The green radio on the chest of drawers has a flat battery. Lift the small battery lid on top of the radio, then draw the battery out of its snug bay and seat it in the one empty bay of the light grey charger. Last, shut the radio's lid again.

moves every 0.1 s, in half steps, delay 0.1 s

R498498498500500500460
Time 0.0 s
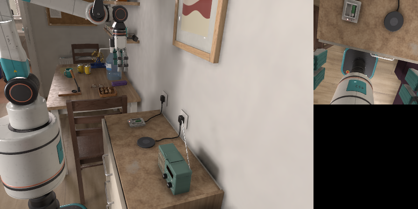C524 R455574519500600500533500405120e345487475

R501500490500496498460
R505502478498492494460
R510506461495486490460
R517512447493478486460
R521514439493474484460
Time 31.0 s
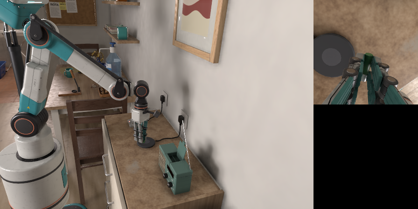C524 R483653486500600492448493415013e382531481

R485492585498464502500
R483492587498464502500
R483492587498464502500
R485490587500464502500
R485490585500464502500
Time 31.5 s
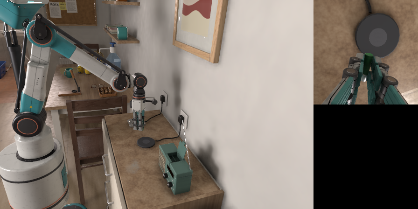C524 R479651511501599489481489402013e380531486

R485492585498462502500
R485492585498462502500
R485492585498464502500
R486492579500466502500
R488492571500470502500
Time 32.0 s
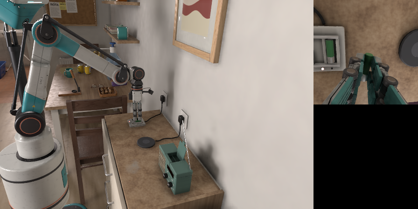C524 R475649535503599487516486402013e380532493

R489492555500476502500
R492494539500482502500
R495496518
hold
hold
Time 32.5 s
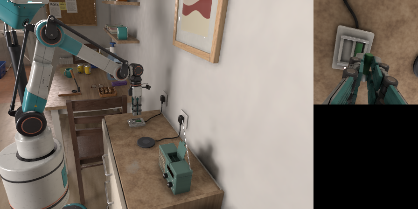C524 R473648546504599486532486406013e381533497

hold
hold
hold
R500498496
hold
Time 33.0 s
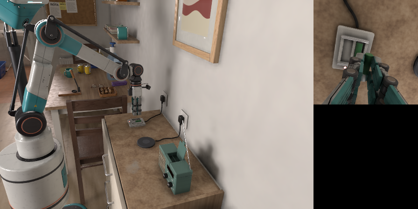C524 R473648546504599487532486406013e381533497

R500498496
hold
hold
hold
R496504508
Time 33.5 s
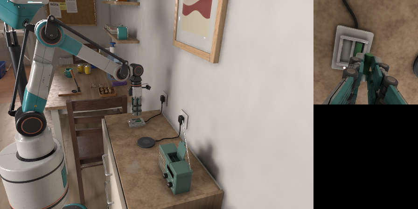C524 R473649546504599487532486406013e381533497

R495514518
R492524529
R490530535
R492528529
R493524520
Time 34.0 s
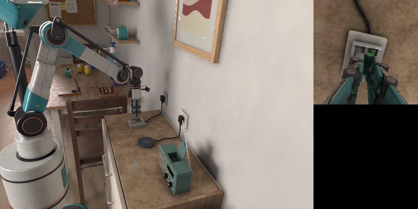C524 R472654552504599487532486406013e385535501

R494520508
R498516500
R500512498
R500506498
R498502498
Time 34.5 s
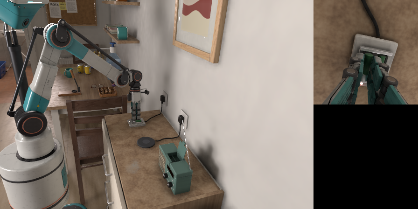C524 R471661555504599487532486406013e388537504

hold
hold
R500496498
R500496498500500500504
hold
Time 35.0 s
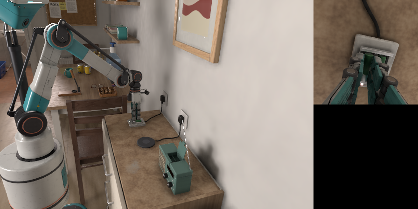C524 R471661555504599487532486406013e388537504

hold
hold
hold
hold
R498496498
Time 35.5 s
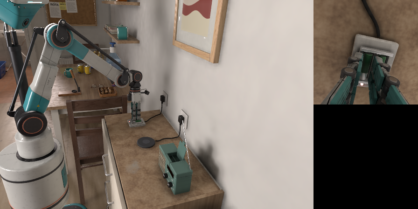C524 R471661555504599487532486406017e388537504

R498488498
R500476496
R503462486
R508450471500500498482
R515444451498498498500
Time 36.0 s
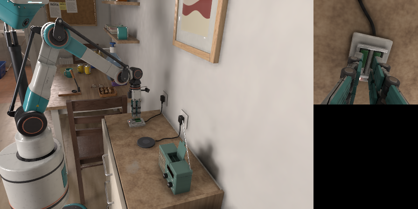C524 R472655554504599487532486406017e386536502

R522444435496498498500
R532452420492496496500
R537462412488496493500
R541468408483494491500
R541470406481494491500
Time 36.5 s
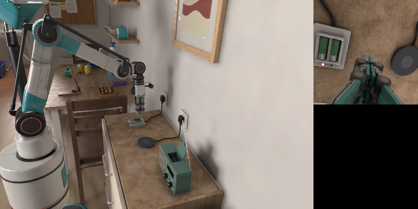C524 R480642534509598480534478409000e380532494

R541470406479494491500
R541470406479494491500
R541470406481492491500
R541470406481492491500
R543470405481494491500
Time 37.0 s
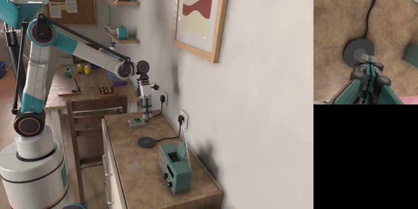C524 R491635511516593466537462415000e379531489

R543472407479494491500
R541472408479494491500
R541470406481494491500
R541470408481494491500
R539472414481494491500
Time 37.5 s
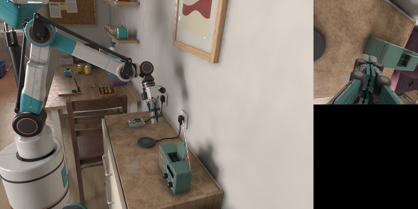C524 R504627483526583451539445426000e379531486

R532476430483494491500
R521482449488496493500
R509490473
hold
hold
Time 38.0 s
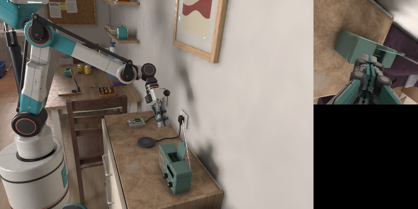C524 R510623469532577444538436433000e380531484

hold
hold
R500498498
R512500495
R534506492
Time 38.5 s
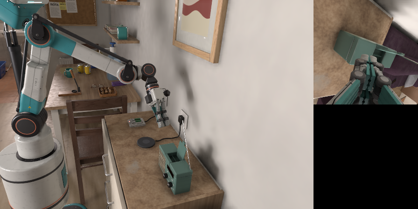C524 R511623469532576444538435434000e381531484

R559512489
R581516483
R585516479
R579516472500498500500
R560512463
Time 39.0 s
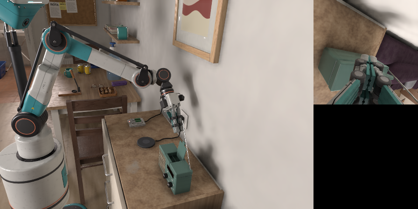C524 R530627465532577444538436434000e396537485

R535506450
R515500445
R503496446
R489494455
R472488468
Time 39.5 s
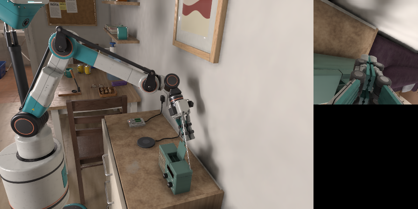C524 R538629451532577444539436434000e404541481

R459488478
R453496483
R453508485
R457518488
R463524490
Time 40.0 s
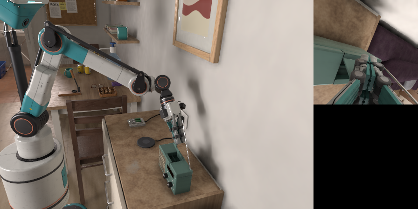C524 R527630445533576444539436434000e396537479

R471530492
R482530493
R488526497
R492518498
R494512500
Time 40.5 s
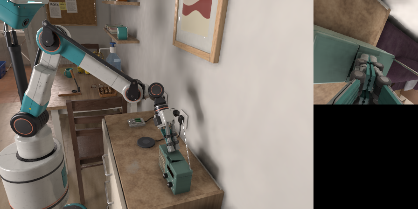C524 R521638444533576444539435434000e395536478

R498506500
R498500500
hold
hold
hold
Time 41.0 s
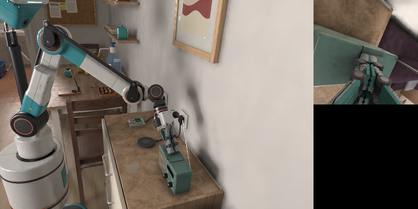C524 R521639443532576444539436434000e395536478

hold
hold
R498496502
hold
R496498502
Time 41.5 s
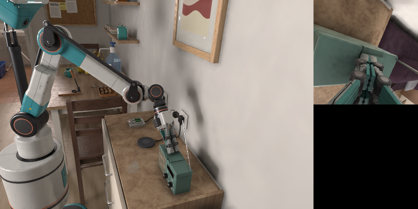C524 R521639444532577444539436434000e395536478

hold
hold
R494486504
R486472507500500500540
R475458511500500500540
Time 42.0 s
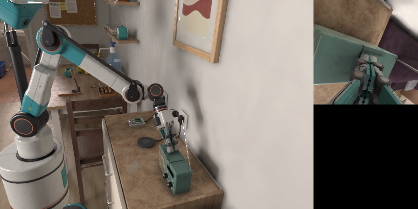C524 R520638444532577444539436434000e395536478

R465452512500500500540
R447450511500500500540
R432452510500500500525
R422454508
R422460504
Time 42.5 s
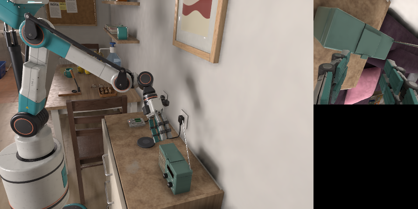C524 R507625447532577445539436434060e379530479

R436468502
R456476502
R478488501
hold
hold
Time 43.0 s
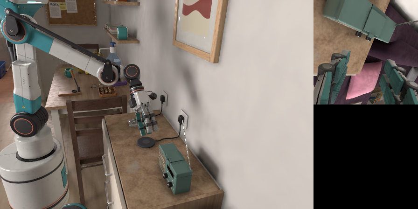C524 R494619448532577445539436434060e363527479

hold
hold
hold
hold
hold
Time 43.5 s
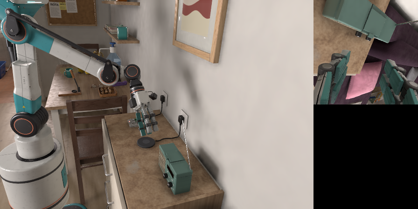C524 R494619448532577444539436434060e363528479

hold
hold
hold
hold
hold
